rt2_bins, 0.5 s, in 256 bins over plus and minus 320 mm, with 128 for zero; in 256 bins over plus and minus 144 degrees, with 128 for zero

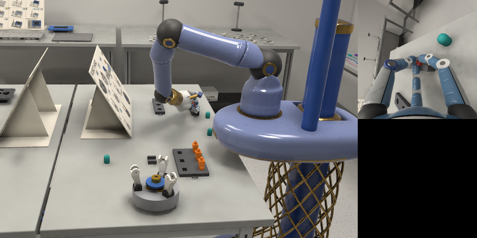R 222 -365 863, -63 -63 -44, 31 32 -90, 9, tips 0 -11 147, 12 4 146, -13 4 147. Base. Camera 560 1333 1526, -14 -91 -39, -99 14 4

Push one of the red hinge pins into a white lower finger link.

0 128 128 132 128 128 128 255 128 130 127 125 126 127 131 126 127 128 128 128
